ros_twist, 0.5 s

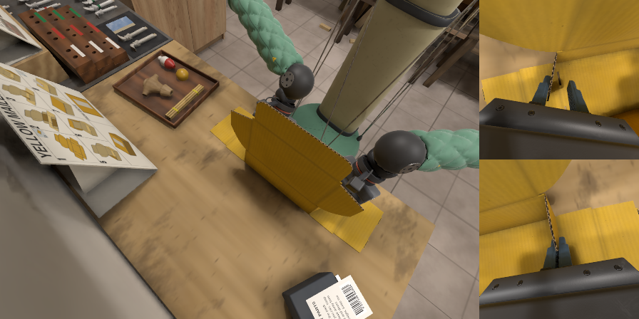R 708 31 23, 56 7 -82, 12 -99 0, 2. L 693 270 41, 45 -14 -88, -29 -96 0, 34. Base. Camera 1007 244 612, -33 -32 -89, -76 65 5

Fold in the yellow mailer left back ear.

right_twist: {linear: {x: 0.000, y: 0.000, z: 0.000}, angular: {x: 0.00, y: 0.00, z: 0.00}}
right_gripper: {position: 0.000}
left_twist: {linear: {x: -0.001, y: -0.041, z: 0.001}, angular: {x: 0.02, y: 0.15, z: 0.64}}
left_gripper: {position: 0.034}
cmd_vel: {linear: {x: 0.000, y: 0.000}, angular: {z: 0.000}}
